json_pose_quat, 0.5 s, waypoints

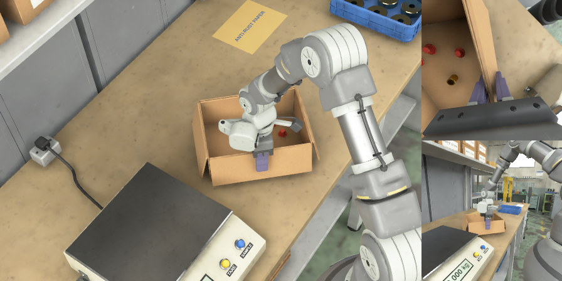R 465 161 64, -10 1 -100, -99 3 10, 21. Camera -464 341 1389, 61 -4 -79, -16 -98 -7
{"arm": {"position": [0.465, 0.161, 0.064], "rotation": [0.033, 0.697, -0.716, -0.036], "gripper": 0.021}}

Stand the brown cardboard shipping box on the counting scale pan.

{"arm": {"position": [0.460, 0.166, 0.138], "rotation": [0.035, 0.726, -0.687, -0.029], "gripper": 0.000}}
